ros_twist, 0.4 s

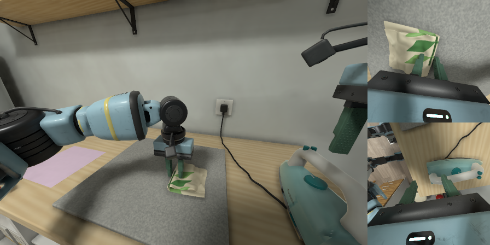R 467 -168 217, 0 0 -100, 100 0 0, 61. L 564 142 30, 1 -1 -100, -6 100 -1, 25. Camera 266 26 320, 90 26 -34, 28 -96 0

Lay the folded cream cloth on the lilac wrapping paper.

right_twist: {linear: {x: 0.000, y: 0.000, z: 0.000}, angular: {x: 0.00, y: 0.00, z: 0.00}}
right_gripper: {position: 0.061}
left_twist: {linear: {x: 0.000, y: 0.003, z: -0.016}, angular: {x: 0.00, y: 0.00, z: 0.00}}
left_gripper: {position: 0.025}
